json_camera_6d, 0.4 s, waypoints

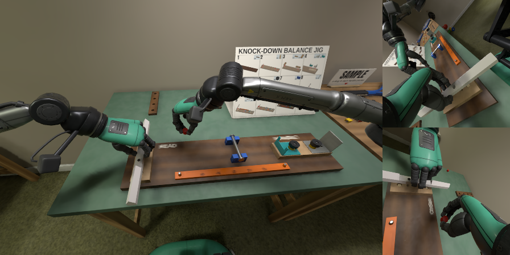R -19 9 451, -1 69 72, -84 -40 37, 9, tips 15 34 124, 23 58 125, 6 59 125, -11 42 56, -22 42 51. L -156 76 416, 0 56 83, -100 8 -5, 17, tips 15 -31 124, 24 -63 125, 6 -63 125, -10 -43 56, -22 -42 51. Base. Head -5 38. Camera 436, 1 -70 -72
{"right": {"position": [-0.019, 0.009, 0.451], "rotation": [-0.546, 0.599, -0.585, -0.838, -0.399, 0.373], "gripper": 0.009, "thumb": [0.015, 0.034, 0.124], "index": [0.023, 0.058, 0.125], "middle": [0.006, 0.059, 0.125], "ring": [-0.011, 0.042, 0.056], "little": [-0.022, 0.042, 0.051]}, "left": {"position": [-0.156, 0.076, 0.416], "rotation": [0.095, 0.825, -0.557, -0.995, 0.082, -0.050], "gripper": 0.017, "thumb": [0.015, -0.031, 0.124], "index": [0.024, -0.063, 0.125], "middle": [0.006, -0.063, 0.125], "ring": [-0.010, -0.043, 0.056], "little": [-0.022, -0.042, 0.051]}, "base": [0.000, 0.000, 0.000], "head": [-0.088, 0.662]}

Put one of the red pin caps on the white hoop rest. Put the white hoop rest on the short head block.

{"right": {"position": [-0.019, 0.009, 0.451], "rotation": [-0.546, 0.599, -0.585, -0.837, -0.399, 0.373], "gripper": 0.000, "thumb": [0.015, 0.044, 0.121], "index": [0.023, 0.052, 0.123], "middle": [0.006, 0.055, 0.123], "ring": [-0.010, 0.042, 0.056], "little": [-0.021, 0.041, 0.051]}, "left": {"position": [-0.156, 0.079, 0.420], "rotation": [0.095, 0.825, -0.557, -0.995, 0.081, -0.050], "gripper": 0.002, "thumb": [0.016, -0.044, 0.120], "index": [0.022, -0.055, 0.122], "middle": [0.006, -0.056, 0.122], "ring": [-0.010, -0.043, 0.056], "little": [-0.021, -0.042, 0.051]}, "base": [0.000, 0.000, 0.000], "head": [-0.088, 0.662]}
